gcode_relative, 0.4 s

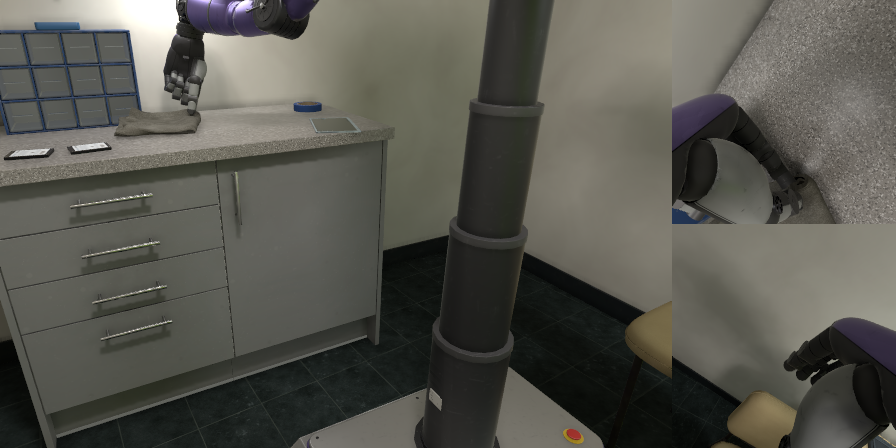R 660 78 1328, 0 0 -100, 100 0 0, 168, tips 26 -19 216, 37 182 218, 7 183 219, -22 184 213, -49 181 180. L -338 1068 955, -27 -54 -80, -3 -83 56, 0, tips 27 -69 216, 29 -96 218, 12 -79 109, -18 -75 98, -39 -73 89. Camera -663 -636 1231, 43 82 -39, 89 -46 0

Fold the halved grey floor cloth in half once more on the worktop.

T2 G91 G1 X-2.3 Y10.9 Z0.1
